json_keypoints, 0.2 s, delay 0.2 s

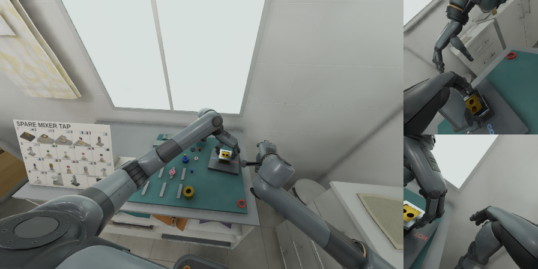R 560 -133 113, 34 -4 -94, 94 -10 34, 96, tips 17 -13 122, 29 106 123, 6 107 125, -18 107 121. L 571 13 77, 1 1 -100, 1 100 1, 54, tips 17 -10 124, 27 -81 125, 6 -80 125, -14 -43 56. Base. Head 15 43. Camera 131 21 598, 71 19 -68, 26 -97 0
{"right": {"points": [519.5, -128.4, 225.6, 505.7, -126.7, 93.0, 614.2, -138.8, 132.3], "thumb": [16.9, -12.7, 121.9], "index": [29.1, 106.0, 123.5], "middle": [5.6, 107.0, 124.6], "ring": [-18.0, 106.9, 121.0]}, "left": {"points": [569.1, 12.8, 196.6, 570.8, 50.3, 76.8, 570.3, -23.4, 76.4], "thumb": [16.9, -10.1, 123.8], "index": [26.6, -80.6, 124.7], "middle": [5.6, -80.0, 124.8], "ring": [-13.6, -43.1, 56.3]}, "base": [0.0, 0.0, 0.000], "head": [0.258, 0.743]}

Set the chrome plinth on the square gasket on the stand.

{"right": {"points": [519.5, -128.7, 225.8, 505.8, -126.9, 93.3, 614.2, -139.1, 132.6], "thumb": [16.8, -12.6, 122.0], "index": [29.1, 105.9, 123.5], "middle": [5.6, 106.9, 124.6], "ring": [-18.0, 106.8, 121.1]}, "left": {"points": [568.4, 12.5, 186.9, 570.1, 42.7, 67.1, 569.8, -16.3, 66.8], "thumb": [17.8, -29.6, 121.9], "index": [25.7, -71.2, 123.8], "middle": [5.6, -69.5, 122.7], "ring": [-13.5, -43.2, 56.4]}}
